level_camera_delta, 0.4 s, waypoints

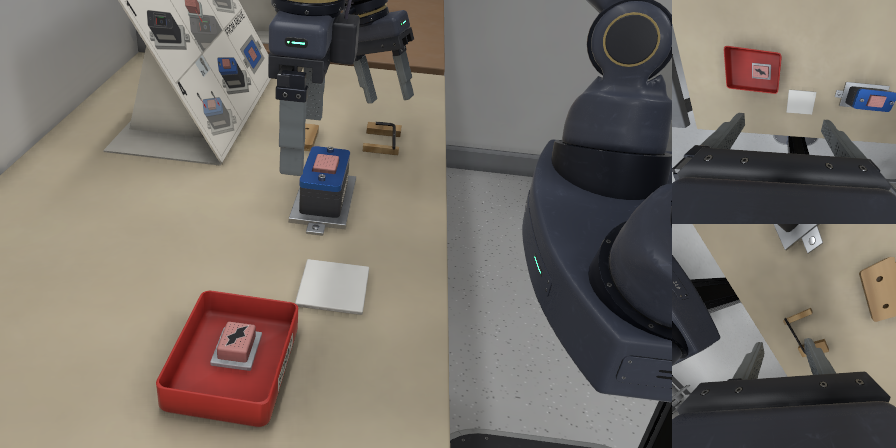R 110 421 1042, 34 94 -10, -80 34 49, 57. L -15 289 602, 0 100 0, 12 0 99, 110. Base. Camera 521, 3 54 84, 100 -6 0

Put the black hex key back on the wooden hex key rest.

R508484497507530507510 L500500500 B500500500
